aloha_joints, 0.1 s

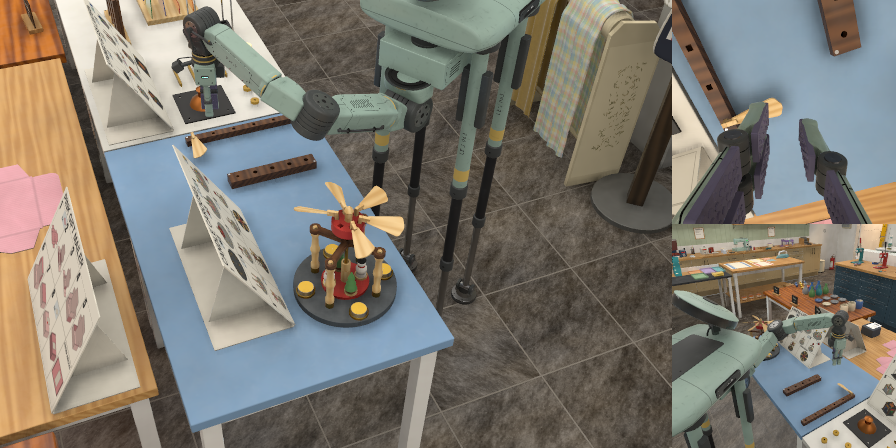R joints 6 110 72 81 72 109 -42, 572 -404 197, 1 -1 -100, 78 63 0, 23. Torso joints 616. Base. Camera 1786 846 1430, -59 -41 -70, -58 81 2
[0.098, 1.925, 1.256, 1.414, 1.259, 1.911, -0.732, 0.19, 0.616, 0.000, 0.000, 0.000]

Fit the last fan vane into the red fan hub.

[0.153, 1.892, 1.278, 1.397, 1.303, 1.883, -0.565, 0.19, 0.616, 0.000, 0.000, 0.000]
